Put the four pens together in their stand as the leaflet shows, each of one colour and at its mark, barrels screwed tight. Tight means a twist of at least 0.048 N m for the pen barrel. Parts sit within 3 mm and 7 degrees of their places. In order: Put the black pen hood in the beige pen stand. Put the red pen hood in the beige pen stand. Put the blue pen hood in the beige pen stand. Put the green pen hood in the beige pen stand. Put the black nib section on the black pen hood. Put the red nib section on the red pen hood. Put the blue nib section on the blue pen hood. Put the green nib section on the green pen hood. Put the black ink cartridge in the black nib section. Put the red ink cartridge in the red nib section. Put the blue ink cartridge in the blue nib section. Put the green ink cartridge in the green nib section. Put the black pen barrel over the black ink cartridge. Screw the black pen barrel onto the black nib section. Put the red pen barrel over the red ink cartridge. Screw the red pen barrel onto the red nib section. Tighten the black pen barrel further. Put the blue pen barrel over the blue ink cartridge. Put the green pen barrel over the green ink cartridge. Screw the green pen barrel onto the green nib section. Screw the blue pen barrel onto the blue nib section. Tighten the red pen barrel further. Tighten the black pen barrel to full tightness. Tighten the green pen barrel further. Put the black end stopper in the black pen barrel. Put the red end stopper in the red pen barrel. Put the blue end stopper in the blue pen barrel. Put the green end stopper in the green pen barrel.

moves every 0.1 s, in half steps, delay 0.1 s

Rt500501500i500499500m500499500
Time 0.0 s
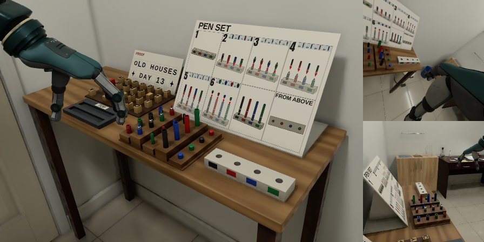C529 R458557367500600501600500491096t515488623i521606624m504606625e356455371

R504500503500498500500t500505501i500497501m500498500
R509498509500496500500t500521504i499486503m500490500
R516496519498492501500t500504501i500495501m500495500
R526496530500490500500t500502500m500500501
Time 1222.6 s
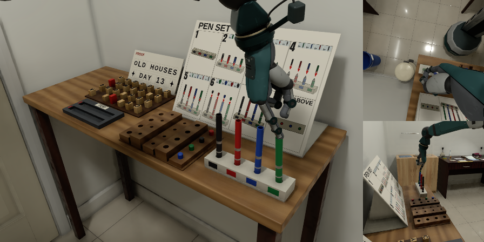C529 R552563381581556520449583477000t533578595i529619618m505540564e436498375

R504518505i502511492
hold
R504516505i502510493
R504512505i502508494
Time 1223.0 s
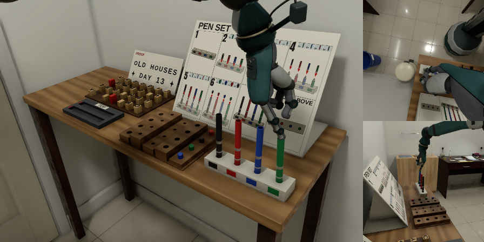C529 R552563381581556520449583477000t533578595i530619618m505540564e436499375

R504508507i501507494
R504506507i501506495
R503502505i500505495
R500498504499498498500
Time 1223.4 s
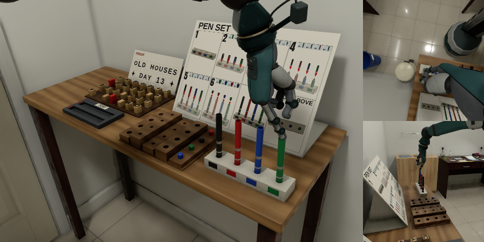C529 R552563381581556520449583477000t533578595i530618619m505540564e436499375

R495498509493480499500i500505494
R491498513485458496500
R482500518476432496500i500500499
R474504519468412498500i500497501
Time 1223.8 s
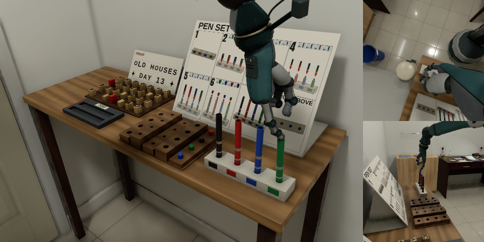C529 R551562383576556532456581461000t533578595i530622613m505540564e435497375

R469508515463402498500i500495502
R467512509463402498500i499494505
R465514501463402498500i499494505
R465512497462402500500
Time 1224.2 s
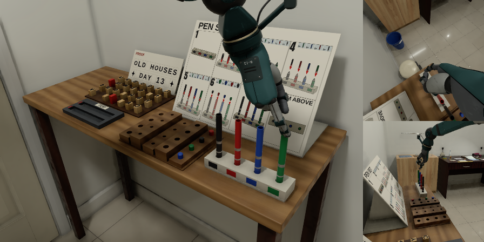C529 R542565387540569560505564423000t533578595i529616618m505540564e430490374

R468512489462402500500i500495503
R472510485464404500500i500496502
R474510479464404500500
R479508475462404500500
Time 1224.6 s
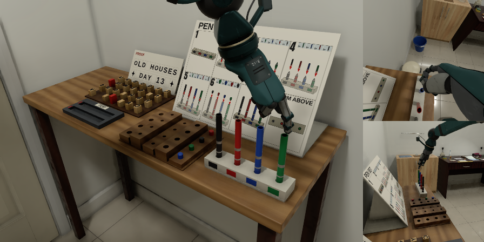C529 R535568384504583555552546428000t533578595i529611621m505540564e429489373

R484506468462402500500
R488504466462402500500
R496500464462402500500
R502498463462402500500
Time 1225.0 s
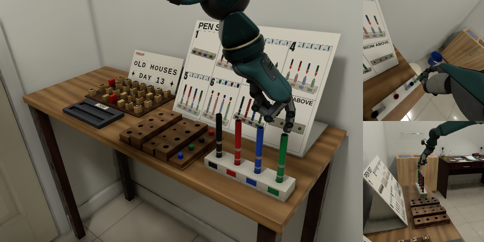C529 R531569376475594523590531470000t533578595i529610621m505540564e430490370

R509498464462402500500
R515494466462400500500
R518492469463400502500
R523490473463400502500
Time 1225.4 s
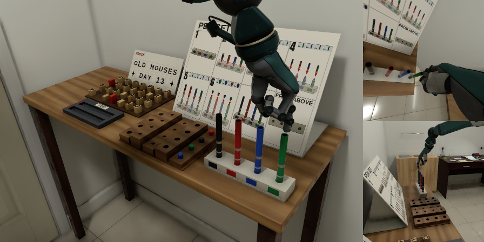C529 R533568367475594478591531528000t533578595i529610621m505540564e433494369

R528490480462398500500
R533490486462396500500
R537488493462396500500
R538488500462396500500
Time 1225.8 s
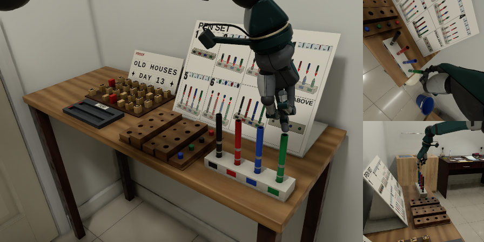C529 R540565362504583445552546573000t533578595i529610621m505540564e437501370

R537488507462394500500
R534490515462394500500
R531490523462394500500
R527492527464394500500
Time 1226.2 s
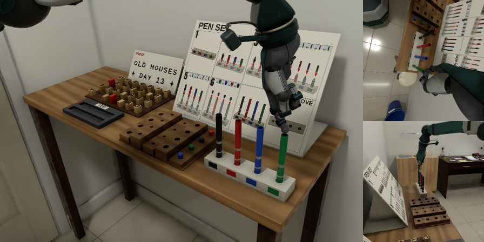C529 R550563365548568444493566575000t533578595i529610621m505540564e440508372

R518494531463394498500
R512496534463398498500
R506498530470416499500
R502502521478440500500
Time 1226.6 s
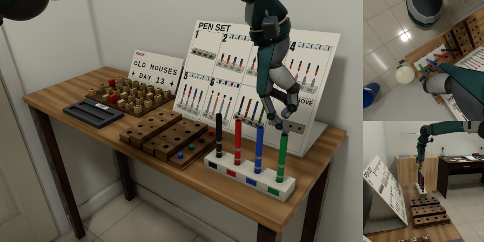C529 R554561373581556481450582528000t533578595i529610621m505540564e439505375

R501502511488466499500
hold
hold
hold
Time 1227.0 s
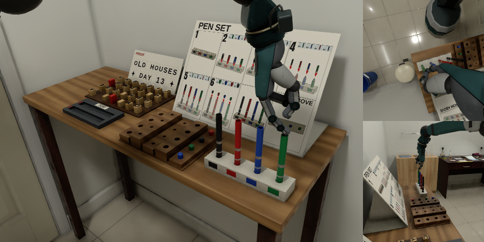C529 R555561375583555490447583516000t533578595i529610621m505540564e438503375

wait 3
R499502503
R497504504
R497506504
R498506501
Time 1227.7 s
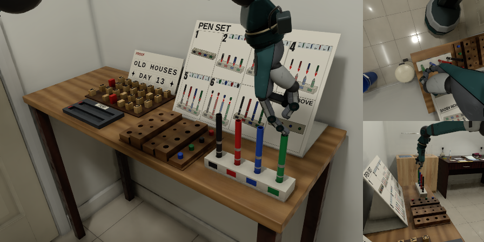C529 R554562376583555490447583516000t533578595i529610621m505540564e438503375

R498508501
R498510501
R501510502i500501500
Ri500504499
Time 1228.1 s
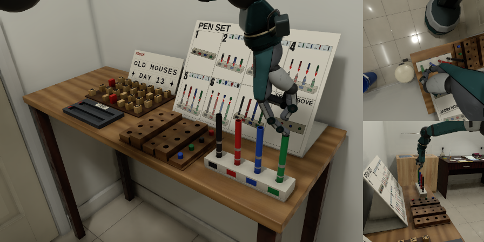C529 R554563376583555490447583516000t533578595i529606622m505540564e438502375

R503510501i500506499
R500510500i500508498
R498510501501500502500i500507498
R496510502499500503500
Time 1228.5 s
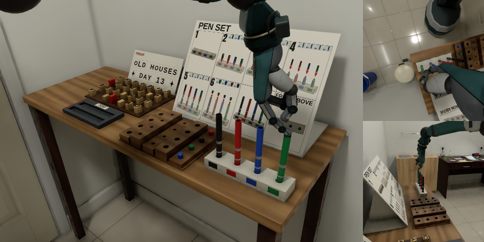C529 R554563376583555490447583516000t533578595i528603624m505540564e438503375

R496512500500500504500
R492512497501500506500i500510497
R489514496499500507500i500511496
R488516497499500507500i500512495
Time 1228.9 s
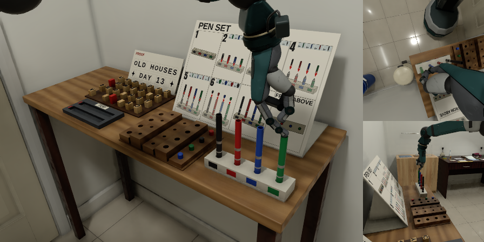C529 R552564375581558490444581516000t533578595i528602624m505540564e438503375

R486518498501502506500i500514495
R488516499501502506500i500515495
R493516499i500517494
Ri500516493
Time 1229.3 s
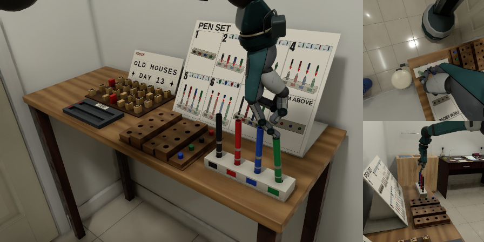C529 R549564374578562489440579516000t533578595i528603624m505540564e438502375

R502518499500500500500i501517493
Ri502518492
Ri502519492
Ri503520492
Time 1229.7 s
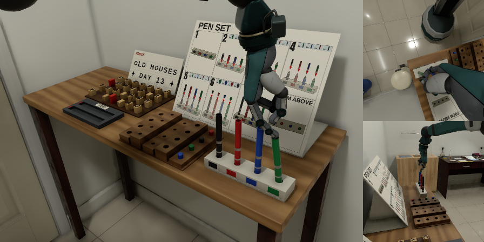C529 R549564374578562490440578516000t533578595i526602623m505540564e438502375

Ri503522491
Ri504523490
Ri504523490
Ri504523490
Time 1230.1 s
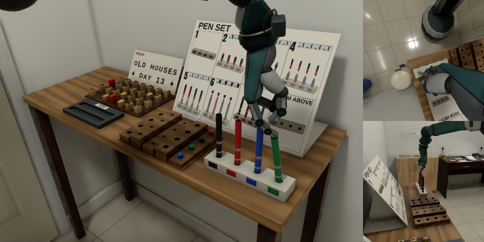C529 R549564374578562489440578516000t533578595i527604622m505540564e438502375

R502520499500504500500i504523489
R500522491504522500500i504523489
R498524483511540499500i504523489
R498524477513550500500i504524488
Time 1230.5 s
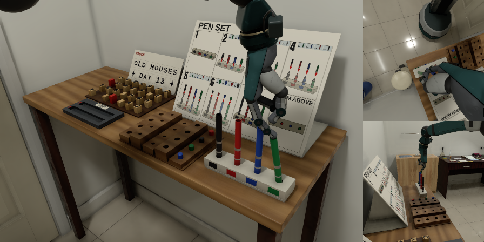C529 R548564373577562484442578524000t533578595i528605622m505540564e438502375

R498526474514554502500i505525488
R498528472513554500500
R495530471513554500500
R493532472513554500500i506526486
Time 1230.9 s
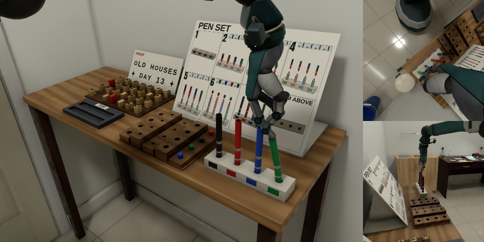C529 R547564367564566460458573554000t533578595i527607622m505540564e439505373

R493532472513554500500
R492534470513554500500i508525486
R491534469513552500500i509524485
R490536469513552500500i509525484
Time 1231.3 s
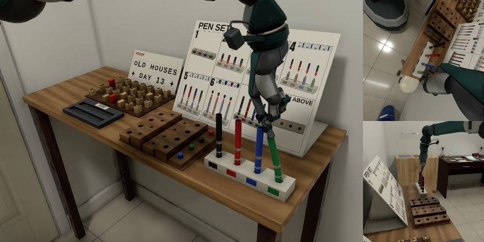C529 R543565364545571446483567573000t533578595i526610622m505540564e440506372

R487536469513552500500i510524484
R485536469513552500500i510524484
R483538470512552501500i511522485
R482538473512550501500
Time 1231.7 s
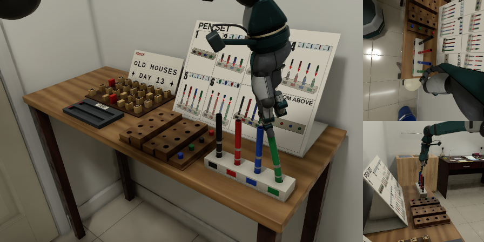C529 R539566361524576440514559580000t533578595i527614619m505540564e439504371

R483540475512546501500i512520487
R490538474506530504500i512517489
R495536476
Ri512516489
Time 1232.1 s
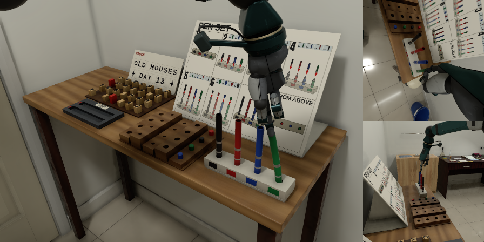C529 R536566361510580441533553578000t533578595i528616619m505540564e437501370

Ri512516489
Ri512515490
Ri512514490
hold
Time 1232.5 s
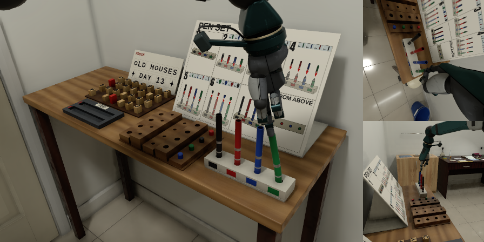C529 R537566361511580441534553578000t533578595i529615620m505540564e437501370

Ri512514490
Ri511513491
Ri511513492
Ri510512492
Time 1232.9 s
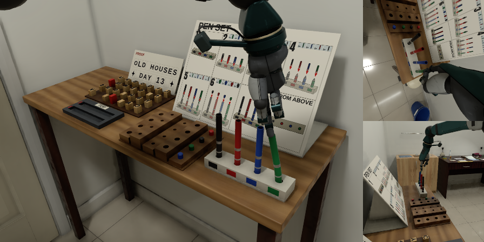C529 R537566361511580441534553578000t533578595i529612621m505540564e437501370

hold
Ri510514491
Ri510514492
Ri510515492
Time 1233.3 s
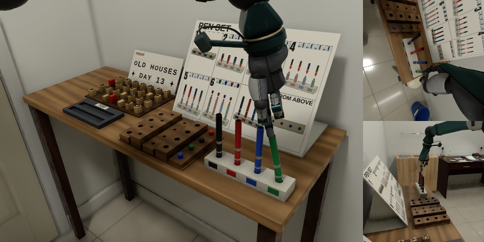C529 R537567361511580441533553578000t533578595i529610621m505540564e437501370

R496534473498500505500
R490534474504518505500
R482536473510540506500i510514493
R477538476512550507500i509513493
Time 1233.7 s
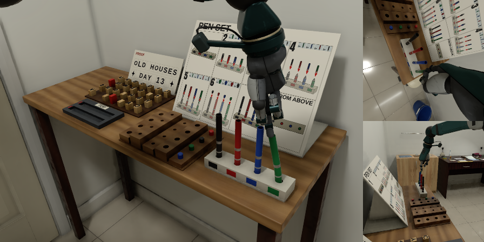C529 R535567361502582444545550574000t533578595i530612620m505540564e436499370

R476540478514552506500
R477540480514552506500
R477540480512552507500i509510495
R479540484512550507500i508509495
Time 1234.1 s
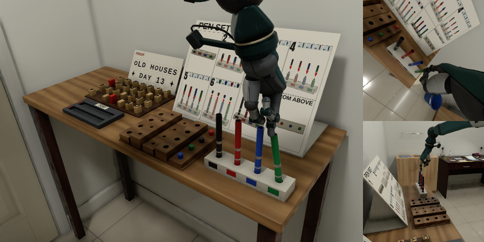C529 R530568363484589456571541557000t533578595i531617618m505540564e434495369

R479540488513550509500i508508495
R478536491514552511500i506500499
R480532490514552511500i503490506
R481530494514552511500i502487508
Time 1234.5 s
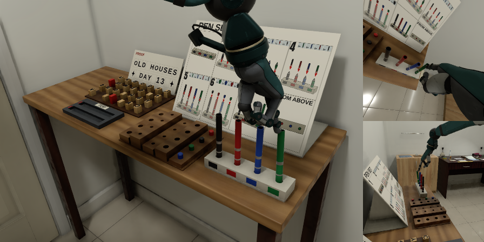C529 R527571366473592473587536534000t533578595i535630610m505540564e432492369

R481530498514552511500i501485509
R485530501516554510500i499484509
R486528503517554512500i498483509
R495506512516554506500i493493504
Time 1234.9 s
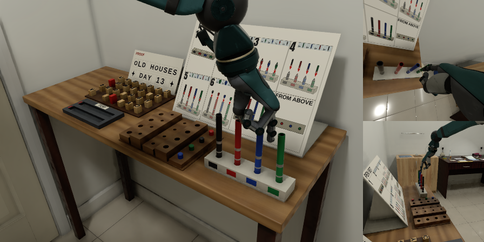C529 R524575369465594496594535504000t533578595i537615619m505540564e430489369

R494500521515552504500i493497502
R499502525514554502500i494499501
R501502524516554501500
R501500524515554499500
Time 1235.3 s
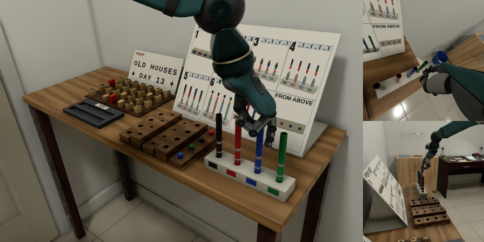C529 R523575375467592520588538472000t533578595i529610621m505540564e429489370

R503500525515554499500
R508500525516554501500
R507498523513550500500
R505498515509532500500
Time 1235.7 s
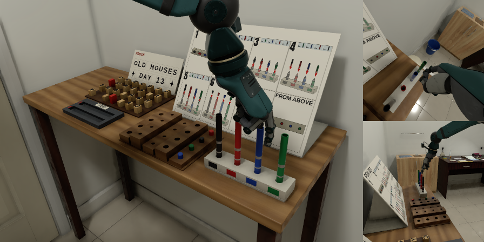C529 R524575381480588543569544443000t533578595i529610622m505540564e428487372

hold
hold
hold
R500494500
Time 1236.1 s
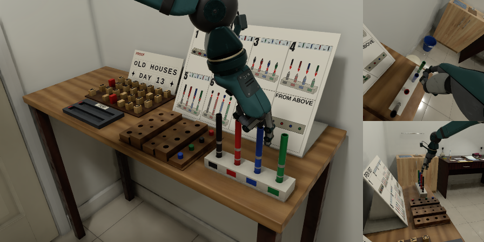C529 R525574382483587546566545440000t533578595i529610622m505540564e428487372

R500488500
R500484500
R497482499
R498480501
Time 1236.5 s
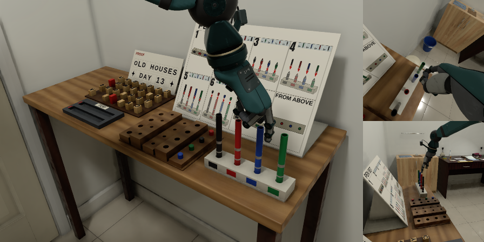C529 R525571382483587546566545440000t533578595i529610622m505540564e427486372

R500478500500496500500
R499484494496480500500
R496492487488460499500
R496496478481438498500
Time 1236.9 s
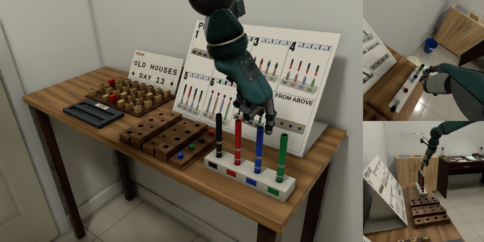C529 R524568381479588542572543445000t533578595i529610622m505540564e427485372

R499498471477422498500
R505498469475414499500
R511498468475412499500
R518494469475412499500
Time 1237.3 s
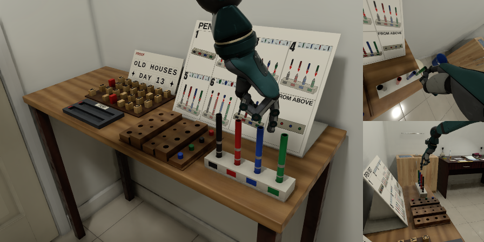C529 R524568374465593510592536486000t533578595i529610622m505540564e428487370

R524494471472412498500
R531494472472410498500
R535494472472410498500
R538492477473410500500
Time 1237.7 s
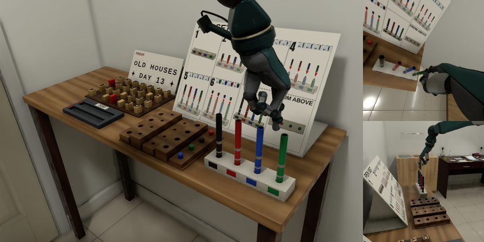C529 R530566367473592471585537537000t533578595i529610622m505540564e433493369

R540490483470410499500
R543490488470408499500
R543490492470408499500
R544492499470406499500
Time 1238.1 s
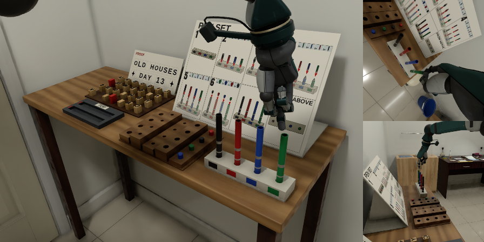C529 R541564362507582443542550576000t533578595i529610622m505540564e440506370

R540492505470406497500
R537494511470406497500
R532494516470408497500
R526498521470406497500
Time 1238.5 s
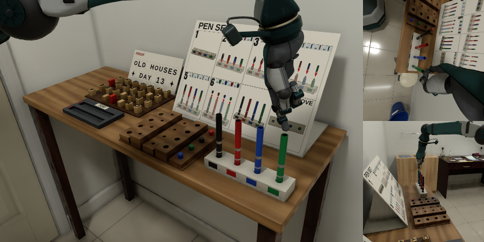C529 R549562364543570443496564576000t533578595i529610622m505540564e442512372

R521496525470406497500
R512496530468406498500
R507502532470410497500
R502500528474424497500
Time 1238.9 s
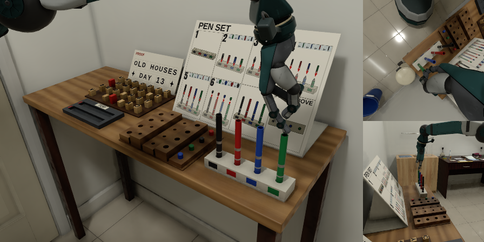C529 R554561371575559469456579543000t533578595i529610622m505540564e441510374

R498498519481444498500
R498498510488468499500
hold
hold
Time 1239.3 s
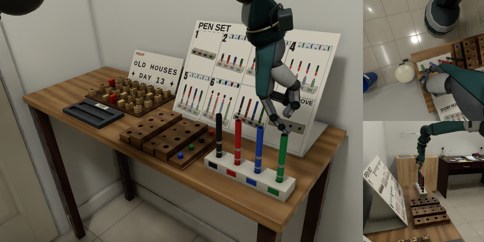C529 R555561375583555490447583516000t533578595i529610622m505540564e438503375

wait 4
R498502501
R496504502
R497506504
R499508503
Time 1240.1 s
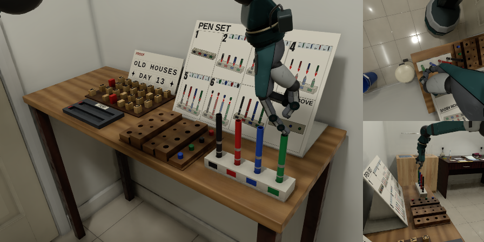C529 R554561375583555490447583516000t533578595i529610622m505540564e438503375

R500510500
R500510500
R500510500
R501510502
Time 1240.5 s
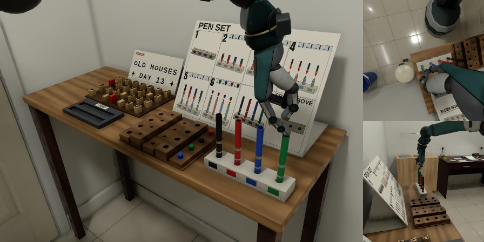C529 R554563375583555490447583516000t533578595i529606623m505540564e438503375

R501510502i500503498
R501510502
R498510501i500506498
R496508500501500502500i500507497
